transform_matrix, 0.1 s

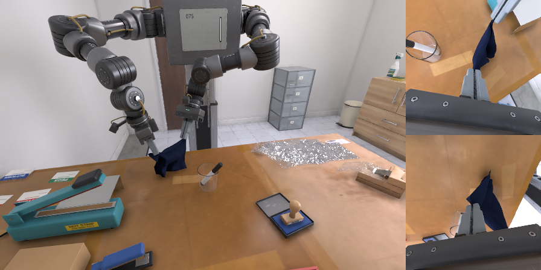R 515 -250 170, -9 23 -97, -97 -24 3, 2. L 424 -141 172, 40 -35 -85, -62 -78 3, 2. Camera 1096 -142 518, -88 10 -46, 14 99 -4
right matrix: 0.228 -0.970 -0.091 0.515 -0.942 -0.243 0.231 -0.250 -0.246 0.033 -0.969 0.170; gripper: 0.002
left matrix: 0.675 -0.619 0.400 0.424 -0.511 -0.784 -0.352 -0.141 0.532 0.033 -0.846 0.172; gripper: 0.002

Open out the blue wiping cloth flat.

right matrix: 0.228 -0.970 -0.090 0.514 -0.942 -0.243 0.231 -0.250 -0.246 0.032 -0.969 0.194; gripper: 0.000
left matrix: 0.675 -0.619 0.401 0.423 -0.511 -0.785 -0.351 -0.140 0.532 0.032 -0.846 0.195; gripper: 0.000
